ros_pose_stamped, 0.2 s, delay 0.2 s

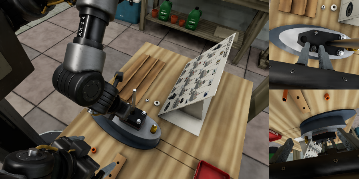R 469 -9 992, 17 56 -81, -96 29 0, 110. L 473 172 946, 9 43 -90, 98 -22 0, 22. Base. Camera 602 -128 1468, -18 61 -77, 94 34 5
right_pose: {position: {x: 0.4690, y: -0.0089, z: 0.9920}, orientation: {x: -0.565, y: 0.765, z: 0.185, w: 0.249}}
right_gripper: {position: 0.1099}
left_pose: {position: {x: 0.4730, y: 0.1721, z: 0.9463}, orientation: {x: -0.760, y: -0.609, z: -0.175, w: 0.143}}
left_gripper: {position: 0.0221}
base: {forward: 0.0000, left: 0.0000, turn_left: 0.000}

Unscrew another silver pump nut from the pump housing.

right_pose: {position: {x: 0.4687, y: -0.0089, z: 0.9921}, orientation: {x: -0.565, y: 0.765, z: 0.185, w: 0.249}}
left_pose: {position: {x: 0.4729, y: 0.1721, z: 0.9463}, orientation: {x: -0.849, y: -0.479, z: -0.195, w: 0.111}}
